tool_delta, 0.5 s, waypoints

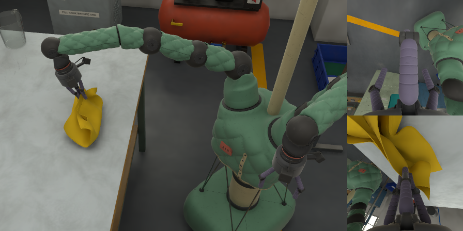R -315 1104 1103, 31 95 -3, -95 31 9, 9. L 350 982 640, 0 100 0, -64 0 77, 102. Camera 2027, 3 73 68, 100 -4 0

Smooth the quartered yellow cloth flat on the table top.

R498509502501500500498 L500500500500500500500
